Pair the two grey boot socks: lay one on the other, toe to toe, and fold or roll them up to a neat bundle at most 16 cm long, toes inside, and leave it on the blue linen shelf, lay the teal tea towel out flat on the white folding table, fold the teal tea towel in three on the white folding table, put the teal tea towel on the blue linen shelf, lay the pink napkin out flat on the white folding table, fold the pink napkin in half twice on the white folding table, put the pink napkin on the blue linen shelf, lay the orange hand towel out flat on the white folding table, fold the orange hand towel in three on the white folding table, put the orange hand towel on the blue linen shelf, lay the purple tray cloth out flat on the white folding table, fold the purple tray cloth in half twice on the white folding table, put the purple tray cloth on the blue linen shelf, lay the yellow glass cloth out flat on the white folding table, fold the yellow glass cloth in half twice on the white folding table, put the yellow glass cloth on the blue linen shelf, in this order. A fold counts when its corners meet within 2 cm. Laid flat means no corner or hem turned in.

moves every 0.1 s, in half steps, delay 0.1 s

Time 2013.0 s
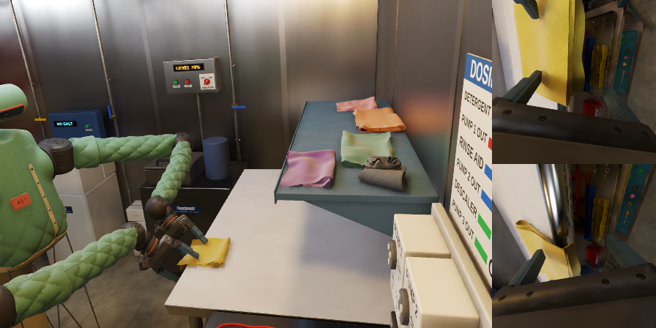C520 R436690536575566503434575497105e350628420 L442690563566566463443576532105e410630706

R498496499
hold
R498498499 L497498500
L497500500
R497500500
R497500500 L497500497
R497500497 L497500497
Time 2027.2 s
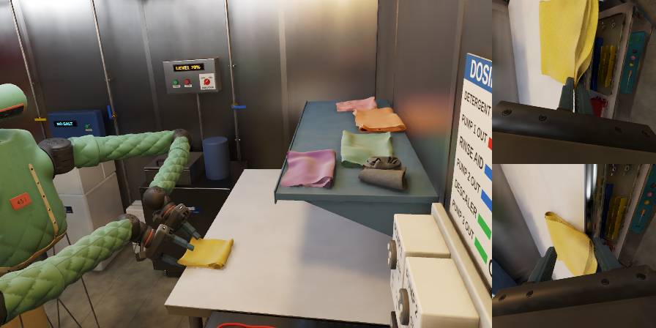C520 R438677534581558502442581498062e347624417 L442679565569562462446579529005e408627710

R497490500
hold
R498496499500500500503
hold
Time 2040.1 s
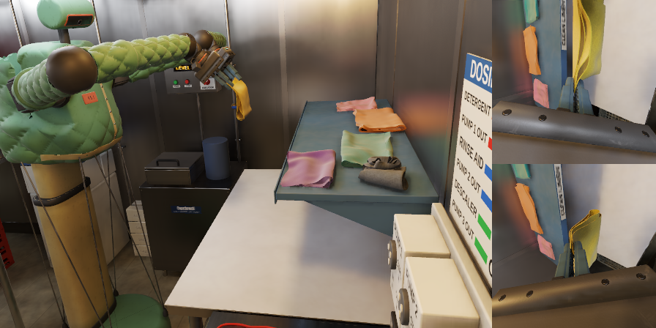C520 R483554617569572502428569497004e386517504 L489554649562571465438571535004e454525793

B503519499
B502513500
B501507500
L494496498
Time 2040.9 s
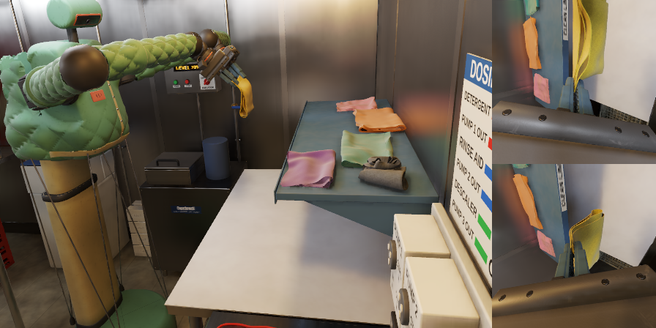C520 R487554625570572502428570497004e391517512 L493553657562571465439571535004e459525801

hold
hold
hold
hold
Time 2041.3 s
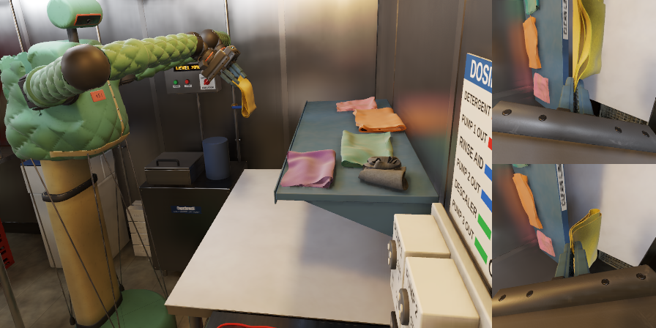C520 R488554626569572502428570497004e391517513 L494554658562571465438571535004e458525802

hold
hold
L497498500
R497498500
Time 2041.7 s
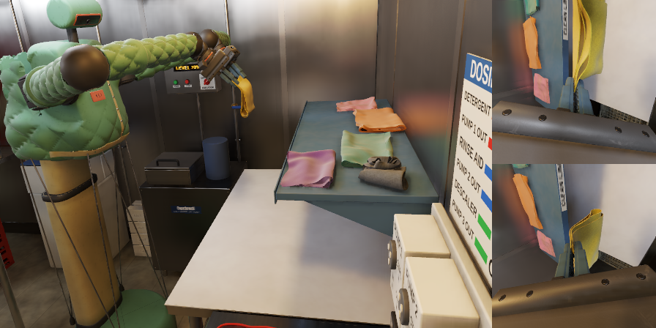C520 R487554625570572502428570497004e391517513 L493554657562571465439571535004e458525801

hold
hold
hold
hold
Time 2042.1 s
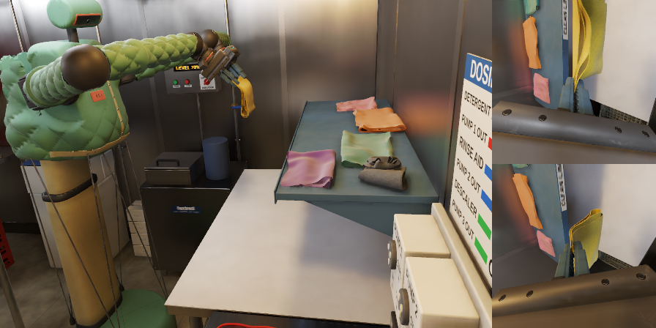C520 R488554626570572502428570497004e391517513 L494554657562571465438571535004e458525802

R497496497 L497496497
R505496497 L504496495
R515494495 L514494493
R529492491 L529492491
R543490487501500498500 L542490488
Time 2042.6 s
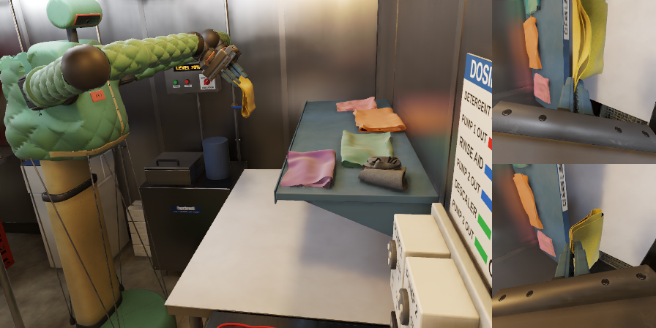C520 R489554625569572502428570497004e392517513 L495553657562571465438571535004e459525801

R553488484 L553488484500498500500
R560486482500500497500 L558488484
R562486482e521504518 L561490484e515502473
R562488482 L561490484498500499500
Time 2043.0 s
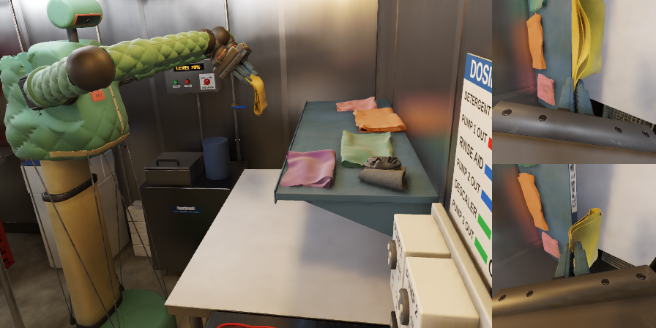C520 R501552622570571502429570497004e394518515 L507552654562571466438570535004e461526797

R558488481 L558488481
R555490479 L555492481
R555496479 L558494478e521504460
R558498478 L562494477
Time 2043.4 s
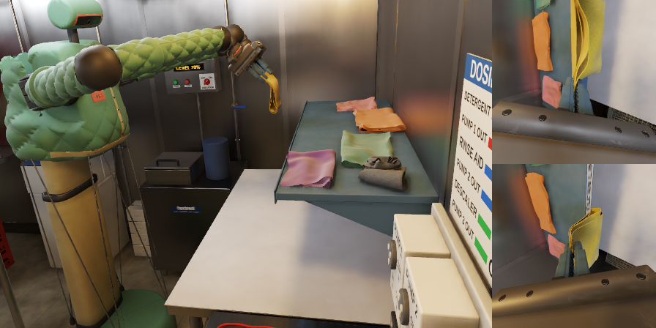C520 R515550618570571502429570497004e398518518 L521551651562571465438571534004e463526793

R562496477 L562492477
R564494478 L564494478
R562492479 L562494479
R559494480 L561496481e519504453
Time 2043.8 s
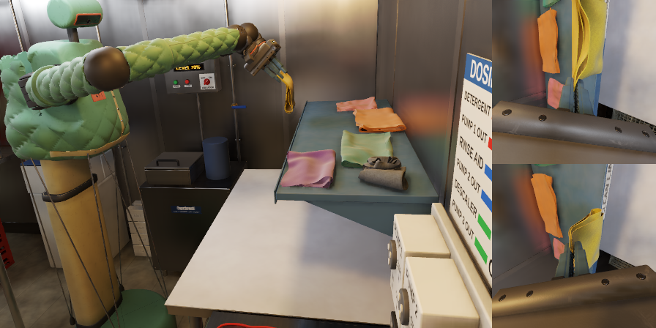C520 R530551614570571503429570497004e402519522 L536550646562571465438571534004e467526786

R558496481e531512532 L558494481
R555496479 L554492480
R554494480 L552494479
R552498482 L552498479
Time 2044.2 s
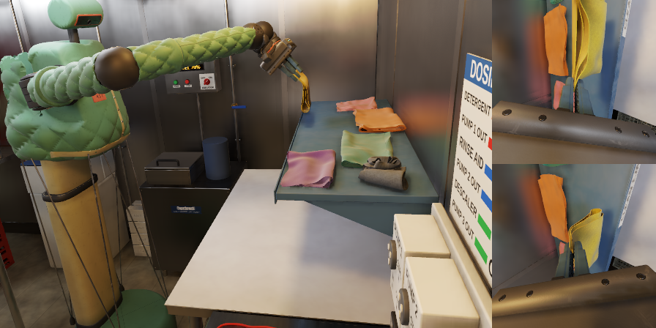C520 R544550610570571502429570497004e407520527 L550550642562571465438571534004e469525779

R557502480 L557500480
R562504479 L559502480e519510440
R562506477 L561504481
R555508479 L559508480
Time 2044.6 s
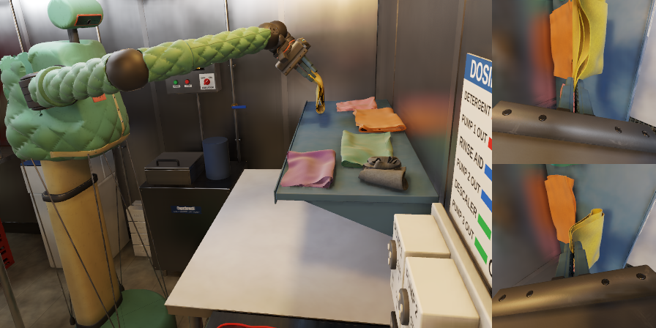C520 R557551606570571502429570497004e413522533 L563551638562571465438571534004e472526770

R548510481 L552510482
R543506484 L543506484
R530500486 L529504488
R518498491 L518502491
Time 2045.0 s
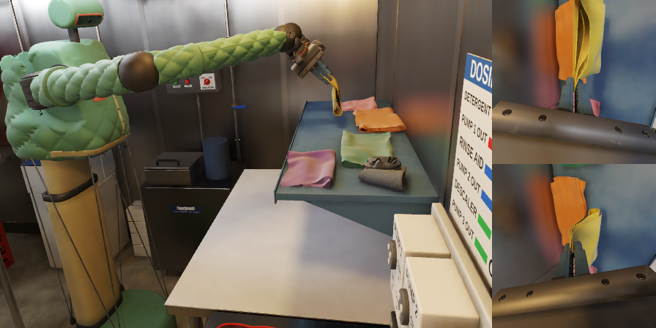C520 R569554602570571503429570497004e418525540 L575554634561571465438571534004e475528762

R505496497
L497494497
hold
hold
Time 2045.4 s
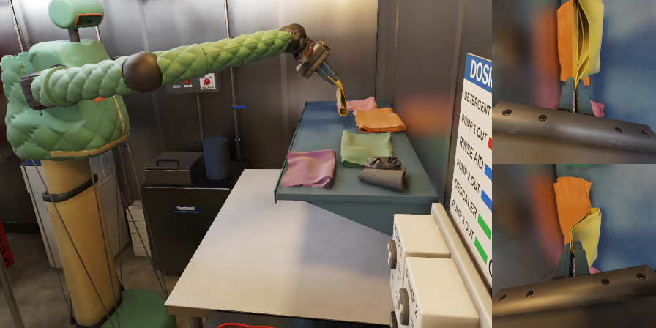C520 R573554601571571502429571497004e419525541 L578554633562571465438571534004e475529760

hold
R497498497
R497498495 L498498496
L497496495e506504468
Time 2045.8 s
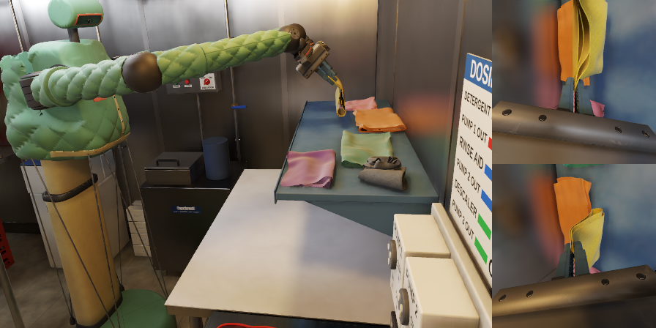C520 R573554601571571502429571497004e419525542 L578554633562571465438571534004e475529759

Re514512520
hold
hold
hold
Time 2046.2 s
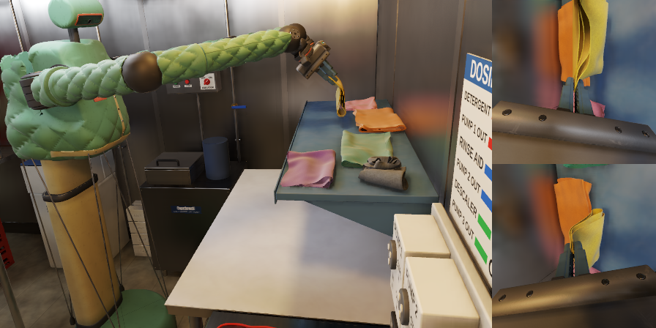C520 R573554601571571502429571497004e419525541 L579554632562570465438571534004e475527759

hold
hold
hold
hold
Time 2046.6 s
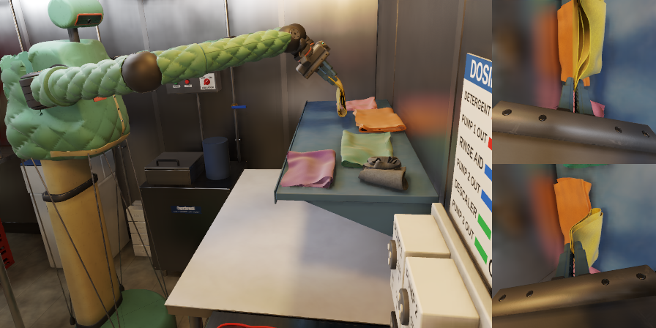C520 R573555601571571502429571497004e419525541 L579554633562571465438571534004e475528759

hold
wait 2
R497502497 L498502499
R500508497 L503508497
R504514498500498500500 L507516498
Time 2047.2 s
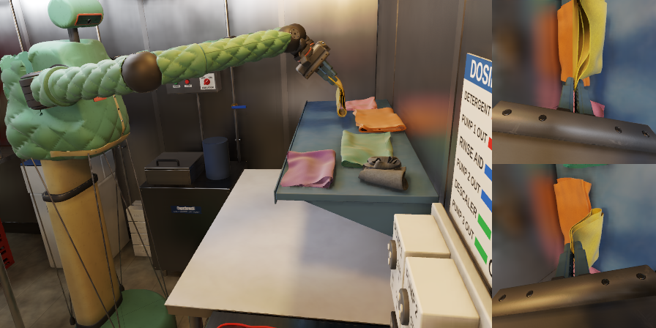C520 R573555601571571502429571497004e419525541 L579555633562570465438571534004e475528759

R506520500 L508520499
R507524498 L508524499502498501500
R507526498 L506524500
R500526500 L500524500
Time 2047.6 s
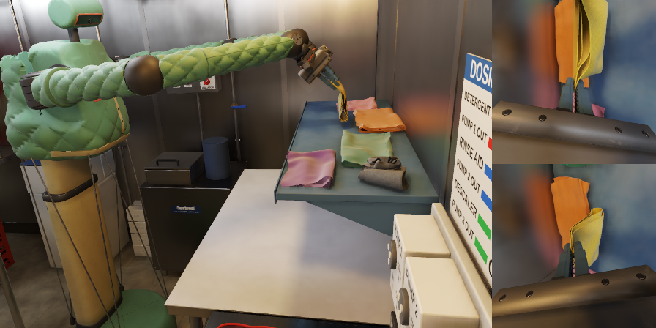C520 R575560601570571503429571497004e420528542 L581560632562571466438571534004e476530757

R492524501 L493524502
R482522503 L483522501
R476522503 L476522503
R473522504 L475522505
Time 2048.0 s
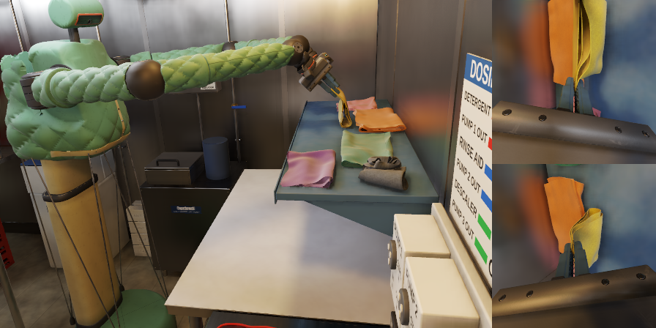C520 R574566601571571503429571496004e420531542 L581566633562571466438570534004e476533758

R475520505 L476524503
R475520505 L479522503498500499500
R475520505501500498500 L478518505
R475520505 L476518506500500497500
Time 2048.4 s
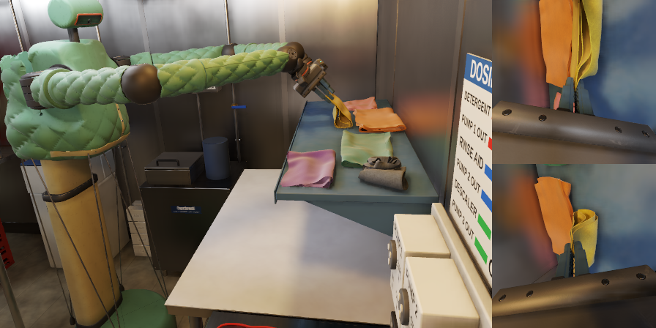C520 R569571602571571503429571497004e418533538 L576572634562571466438571534004e475537762

R473520504501500498500 L472518505e501514496
R472520505e503520503 L472520505
R475520505498500499500 L473518504498500499500
R476518506500500497500 L473520504
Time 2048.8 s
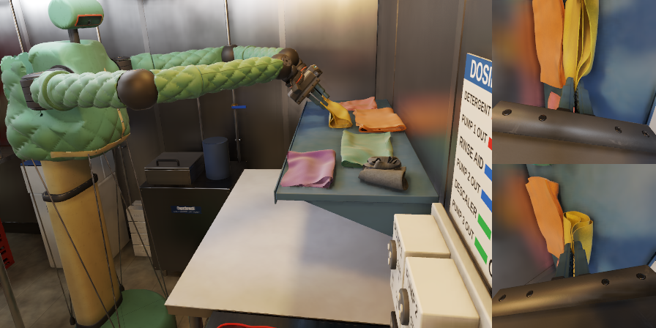C520 R564576604572570504430572497004e415536534 L571576636563570466439572533004e474538766

R477524509 L476524506
R480522504 L478524505500500497500
R482522503500500497500 L478524505
R482524503 L478524505
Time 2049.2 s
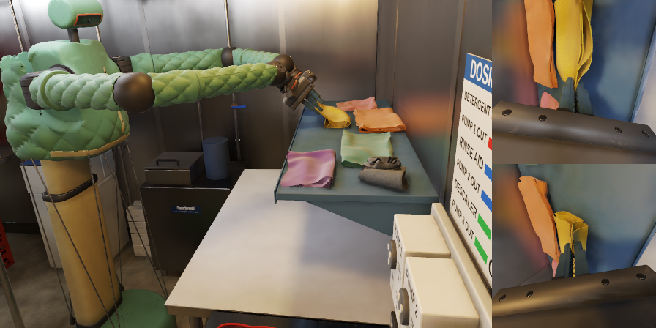C520 R560581605573569504431573497004e414538532 L567582637564568465440573533004e474541770

R480524504 L482522503498500499500
R482522503500500497500 L482524503
R485520503 L483520504500500497500
R485516503500500497500 L487514502498500496500
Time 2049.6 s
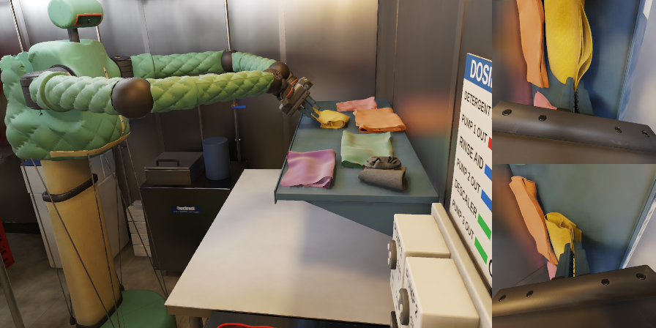C520 R557587606574567503433574497004e412541530 L563588638565567464441574532004e473545773

R487512500 L490510502
hold
R496500499 L496498499
hold
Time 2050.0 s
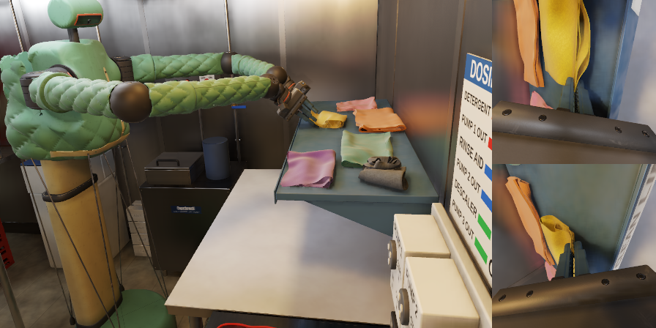C520 R556590607575566503434575497004e411543529 L562590639566566464442575531005e472547774

R496498499500500500500
R496498499
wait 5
R494498500 L494496500
R492500501 L492496501
R490500499 L492496501
R489500501 L490496499
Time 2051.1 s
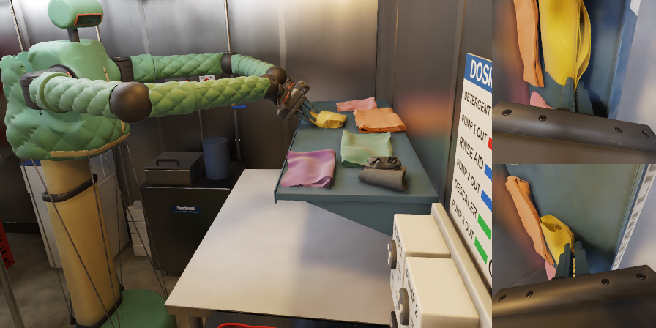C520 R555590607575566503435576497004e411544529 L561590639566566464442575531005e472547775

R490500499 L490498499
R493500499500500500515 L493498499500500500504
R496498499500500500504 L497496497
R500496497500500503518 L501490496501500498515
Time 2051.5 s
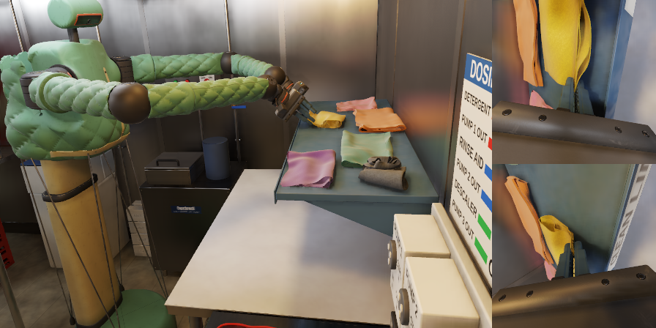C520 R554590607576565503435576497004e411544528 L560591639566566463442575531007e472547775

R504490498 L502486494
R506484500500500500523 L502486494500500500508
R503484500 L502486494
R500488500 L500488497
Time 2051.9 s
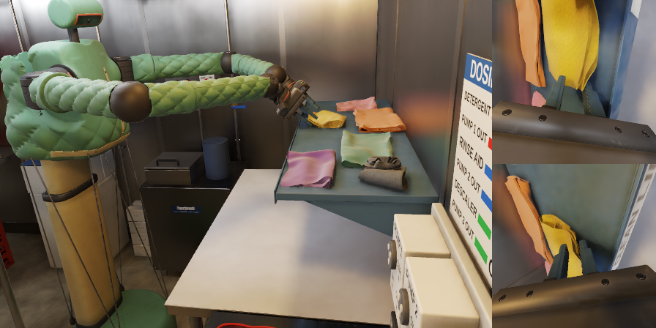C520 R555589607575566503434575497030e411543529 L561589638566566464442575531030e472546774

R493490499 L494490500
R486494498 L489494507
R479494497 L481496510
R473496498 L475498510
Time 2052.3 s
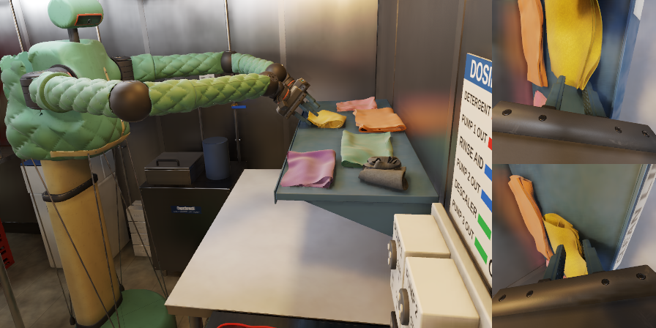C520 R555588607575566503434575497030e411542529 L561587639566566464442575531030e472546775

R473496498e501500498 L474498509e501500498
R473496498 L477496509
R477492496 L481492507
R480492499500500500503 L485492505500500500506
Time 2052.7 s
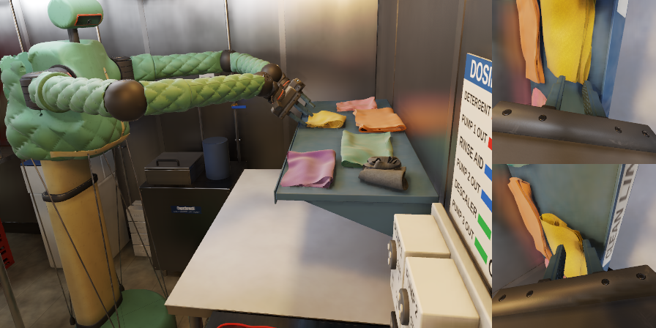C520 R550588607576565503435576497030e408541526 L557587641566566464442576531030e471545779

R484490497 L485490503
R484490497500500500505 L486488504500500500505
R484488497 L486488504
R483486499500500500504 L486486504
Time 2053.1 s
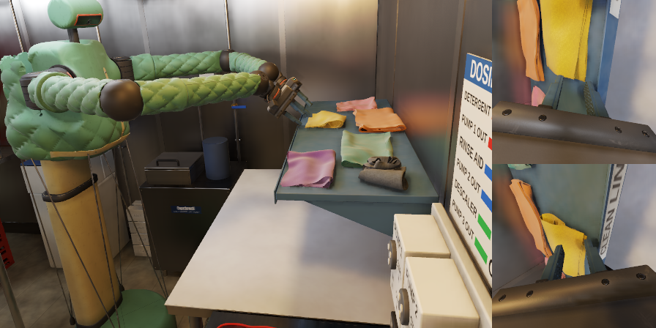C520 R546586607576565503435576497035e407541524 L554586643566566464442576531036e470544781

R483480499 L485480505502500501503
R482476500500500500505 L483474504502500501509
R482470500 L483466504
R483466499500500500504 L485464503500500500509
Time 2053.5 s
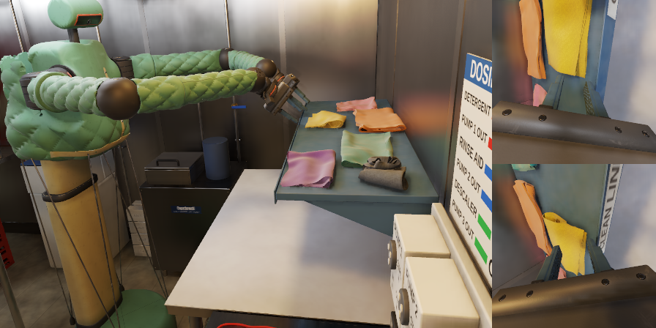C520 R543583607576565503435576497044e405539522 L551583644566566464442575531039e469543783

R486462498 L486462504
R488462498 L485466503
R490472499 L489472501
R491482498 L494480500
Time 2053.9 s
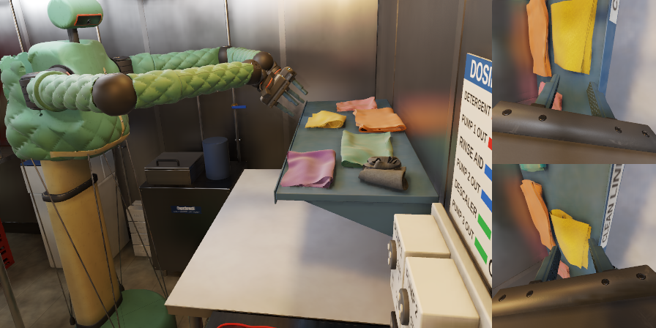C520 R541576607576565503435576497048e404536521 L549575645566566464442575531048e468540784

R494490498 L497488500
R497494497500500500505 L496494499500500500505
hold
hold
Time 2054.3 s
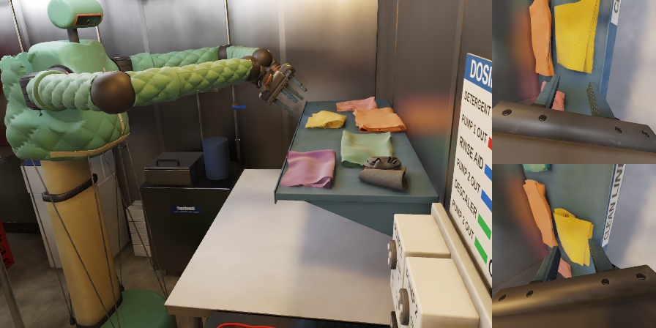C520 R540574607575566503435576497048e403535521 L548573645566566464442575531048e468539785

hold
R496496499500500500497 L496496499500500500497
hold
hold
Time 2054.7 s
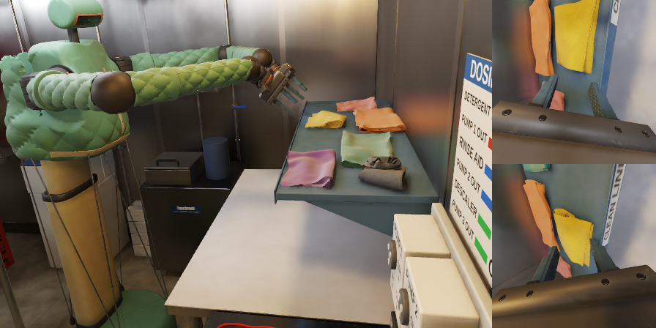C520 R540574607575566503434575497053e403534521 L548573645566566464442575531053e468539785

hold
R490494497 L502496494502498501495
R484490494502500501507 L511496491503494505485
R478486492 L519498484507492511500e520490446
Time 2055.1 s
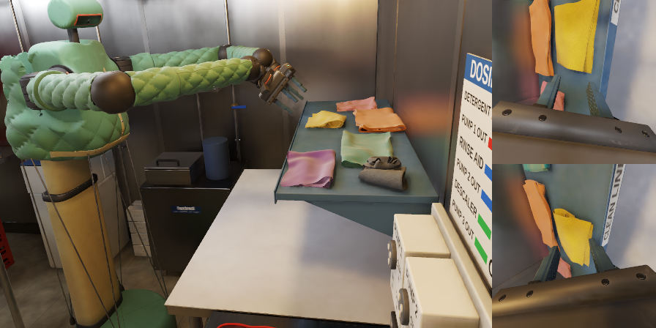C520 R540573607575566503434575497050e403534520 L549573645566567464441575531045e469539784

R472486489500500500514 L525498480508488515488
R468486488499500502500 L532498478510486516500
R465484486500500503506e489492491 L535500477509486518492
R464484490 L534502482509486518500
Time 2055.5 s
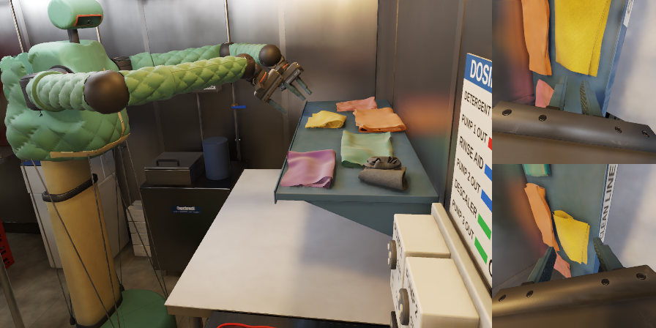C520 R535571604575566503434575497064e399533517 L555574642561575473431566530023e472535773

R462482492500500500505 L530500486509488518495
R461482490499500502500 L526502488506490518500
R459482489500500503506 L523506488504492517497
R458482491500500503500 L522512490504492514500
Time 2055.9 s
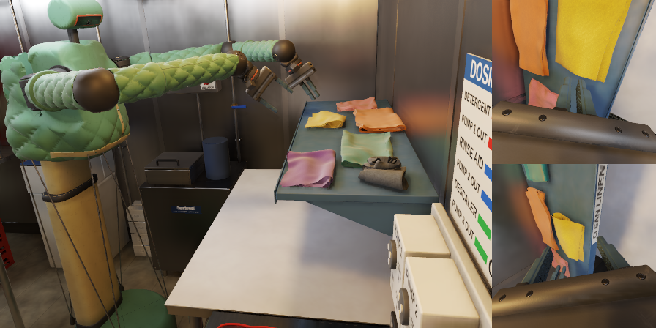C520 R527568602574567503433574497075e394531513 L563575638551584483420554526010e475533761

R454482489500500503505 L522516493505492515495
R452484488500502503500 L521518494504494514500
R452484488500502503504 L519518493504494514500e509510431
R458488491500502503500 L512516495504496511500
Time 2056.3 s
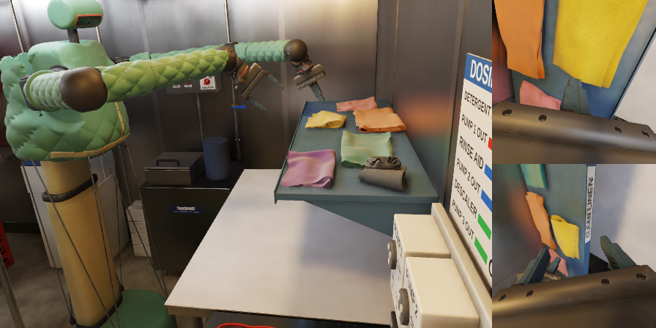C520 R518565599573568503432573498086e388529508 L568579636542590488413544524000e477535751

R465490489 L505514497502498507500
R470492492499500502500e492500494 L502516501502498504500
R474494494499500502505 L500514503
R475496495 L499514504500500503500
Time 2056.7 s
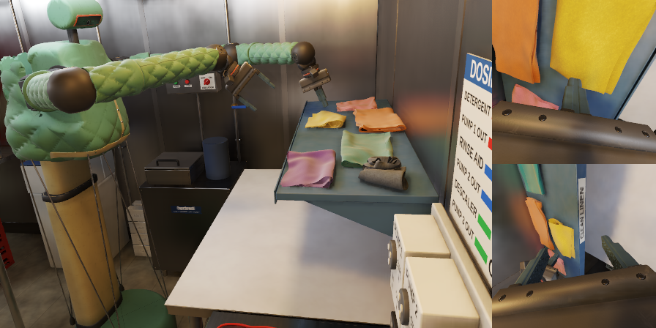C520 R510563596572569502431572498090e383528504 L571583635536593491410537522000e478535746

R477498493500502503500 L499518504
R481494492 L499514502
R484494491499502502504 L497512503
R484494494 L497512503502500501500
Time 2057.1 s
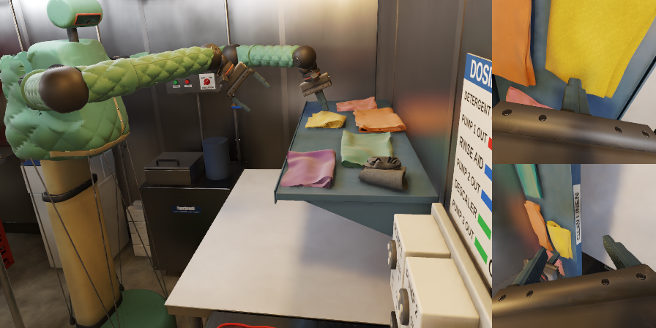C520 R506563594571570502430571499095e379528502 L571587635535593491409536523000e478537745

R483494496 L497512503
R485494495 L496510502499500502500
R488494498502500501500 L496508502
R492496501 L497508503
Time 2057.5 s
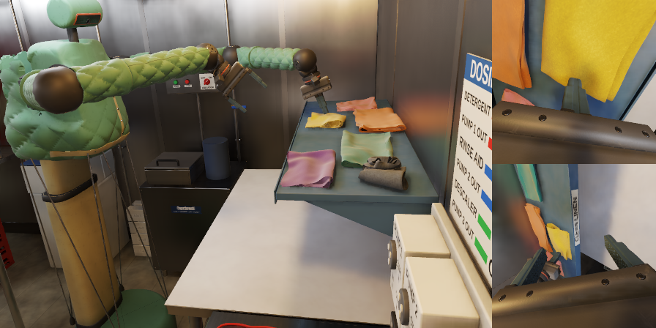C520 R503562592571571501430571499099e376527500 L571590634534594491409535523000e478538745

R494496500 L500504503
R496498502
hold
hold
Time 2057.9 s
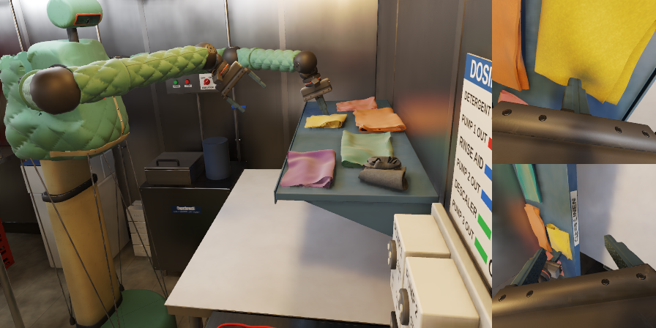C520 R502562592570571501429570499099e375528500 L571591634534594491409535523000e478539744

hold
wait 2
R499496507 L498496506
R498494509 L499496507
hold
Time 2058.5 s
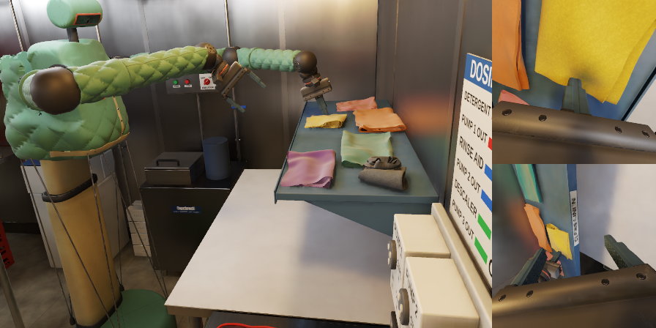C520 R502562592570571501429570499099e376528500 L571591635534594491409535523000e478539745

R498496506
hold
hold
hold
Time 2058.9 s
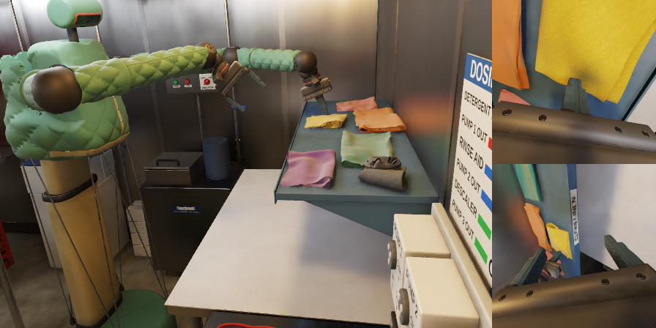C520 R502562592570571501429570499099e376527500 L571591635534594491409535523000e478539745

L497498503
L497500503
L497500503
L497500503
hold
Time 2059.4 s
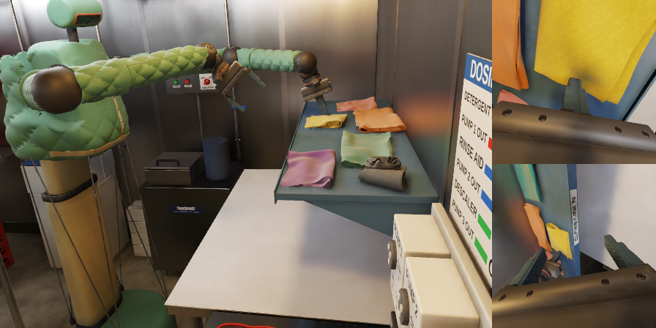C520 R502562592570571501429570499099e376527500 L571592635534594491409535523000e478539745

L497500503
hold
L497500503
hold
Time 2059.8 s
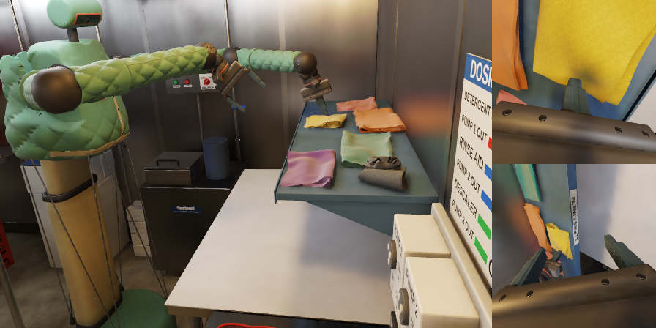C520 R502562592570571501429570499099e376527500 L571592635534594491409535523000e478540745

hold
L497498503
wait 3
L497490503
L497484503
L497474503
